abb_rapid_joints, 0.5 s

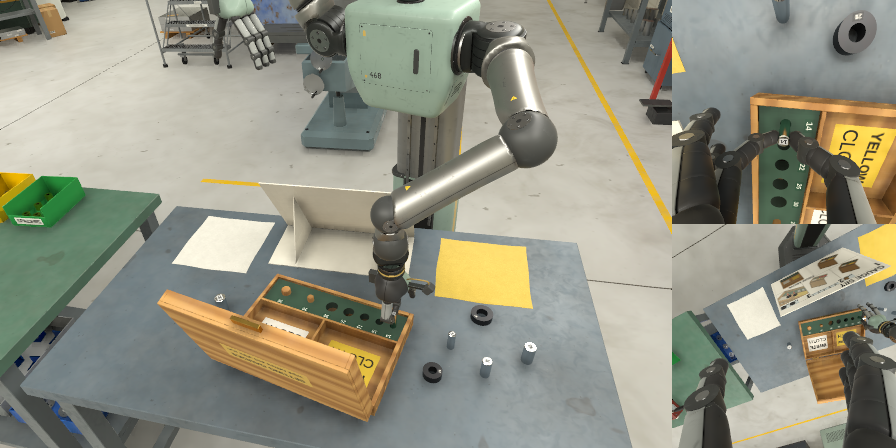R joints 169 32 -136 108 -84 59 52, 417 -250 608, 0 0 -100, 0 100 0, 126, tips 0 -75 145, 23 74 147, 0 74 147, -23 74 147. L joints 83 32 -115 89 -64 -3 -25, 510 199 75, -5 1 -100, 99 14 -5, 7, tips 0 13 144, 23 -78 145, 0 -12 146, -23 -78 145. Torso joints 910. Base. Camera 1169 538 919, -64 -47 -61, -55 83 -7
T_ROB_R: MoveAbsJ [168.5,31.9,-136.2,108.1,-83.8,59.0,51.8], vmax, fine, tool0;
T_ROB_R: g_MoveTo 126.1;
T_ROB_R: Set_thumb [0.0,-75.3,145.1];
T_ROB_R: Set_index [23.0,73.6,146.7];
T_ROB_R: Set_middle [0.0,73.6,146.7];
T_ROB_R: Set_ring [-23.0,73.6,146.7];
T_ROB_L: MoveAbsJ [82.9,31.7,-114.8,88.7,-63.5,-3.3,-24.8], vmax, fine, tool0;
T_ROB_L: g_MoveTo 7.5;
T_ROB_L: Set_thumb [0.0,13.3,144.4];
T_ROB_L: Set_index [23.0,-77.9,144.8];
T_ROB_L: Set_middle [0.0,-11.8,145.9];
T_ROB_L: Set_ring [-23.0,-77.5,145.5];
Set_torso [910.2];
Set_base [0.0,0.0,0.0];

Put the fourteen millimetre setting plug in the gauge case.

T_ROB_L: MoveAbsJ [81.7,31.2,-115.1,87.2,-62.5,-3.7,-25.6], vmax, fine, tool0;
T_ROB_L: g_MoveTo 0.0;
T_ROB_L: Set_thumb [0.0,-1.0,138.2];
T_ROB_L: Set_index [23.0,-78.7,144.5];
T_ROB_L: Set_middle [0.0,10.9,134.8];
T_ROB_L: Set_ring [-23.0,-77.4,145.5];
Set_base [0.1,-0.1,0.0];
